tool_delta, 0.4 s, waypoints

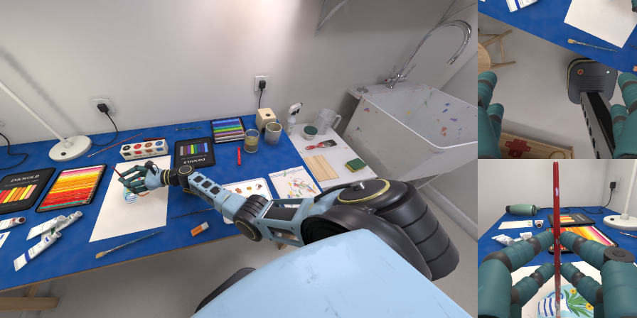R -412 495 329, -100 0 -8, -8 0 100, 3, tips 19 -10 131, 19 9 131, -19 10 131, -19 -10 131. L -502 209 78, 0 100 0, 83 0 56, 112, tips 19 66 131, 19 -66 131, -19 -66 131, -19 66 131. Base. Head -34 49. Camera 613, 0 75 66, 100 0 0

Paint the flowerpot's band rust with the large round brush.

R503500501500500500497t500502498i500495498m500495498r500504498 L500500500500500500500
